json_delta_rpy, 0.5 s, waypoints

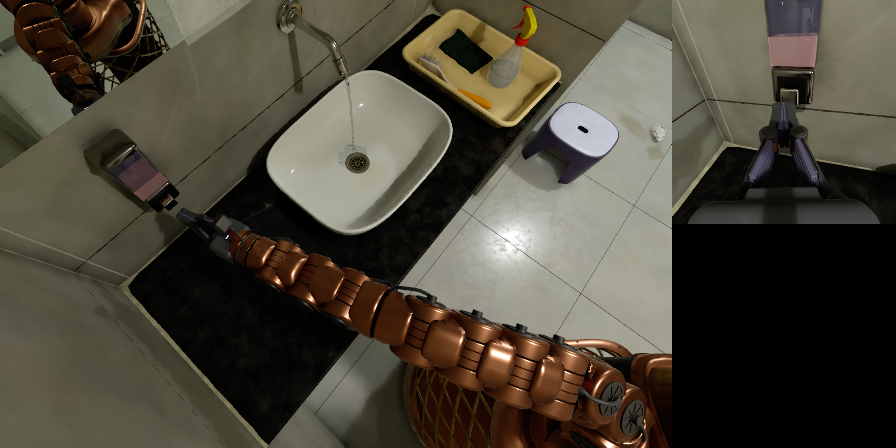R 839 -467 1036, 85 -52 -2, -52 -85 0, 0. Camera 556 -187 1657, -2 -37 -93, -100 6 0

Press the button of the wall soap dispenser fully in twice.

{"arm": {"position": {"x": 10.8, "y": -8.1, "z": 0.7}, "rotation": {"roll": -0.1, "pitch": -0.1, "yaw": 0.0}}}
